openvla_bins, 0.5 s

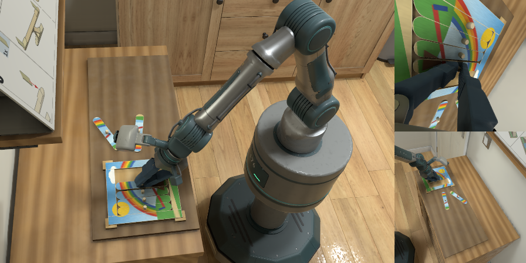R -161 141 1280, -61 55 57, -77 -27 -57, 7. Camera 1143, 10 -61 -78

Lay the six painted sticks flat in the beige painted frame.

129 131 128 128 128 128 16
